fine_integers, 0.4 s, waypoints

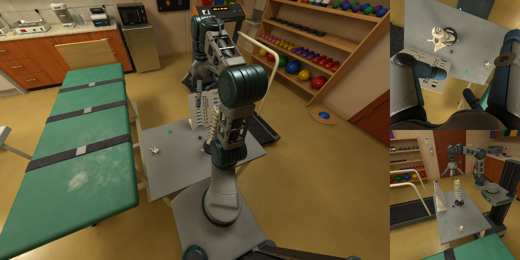R 523 -99 460, 0 0 -100, 47 88 0, 54, tips 0 -34 133, 124 0 138, 0 38 142, -124 0 138. Base. Head -22 52. Camera 10 135 855, 58 -23 -78, -37 -93 0
52255,-9864,46022,-7540,-30453,26,5351,0,-3435,13308,12415,0,13802,0,3816,14159,-12396,0,13820,0,0,0,-3798,8993

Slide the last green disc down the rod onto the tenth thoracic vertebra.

58484,-3621,41342,-14062,-28114,38,4257,0,-3041,12764,12386,0,13858,0,3119,12751,-12402,0,13791,1,3,1,-3793,8993
